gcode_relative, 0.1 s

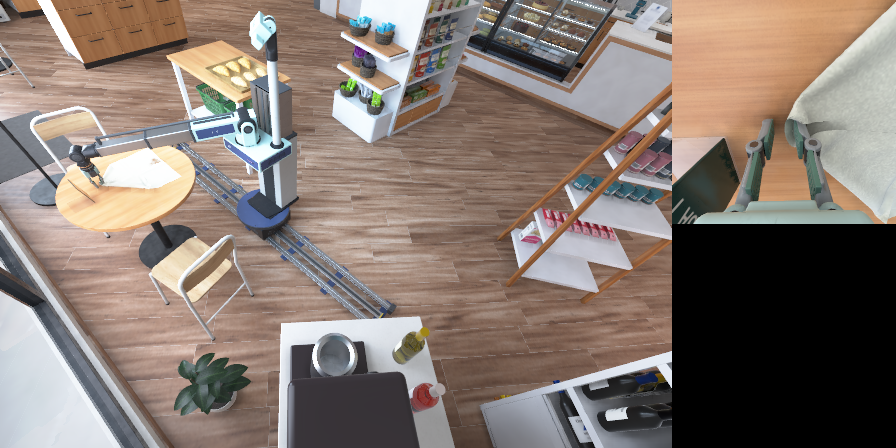R 839 -437 18, 0 0 -100, -100 0 0, 26. Base. Camera 1005 1376 1411, -53 -33 -78, -64 76 11

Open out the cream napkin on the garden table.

G91 G1 X7.6 Y0.0 Z7.8
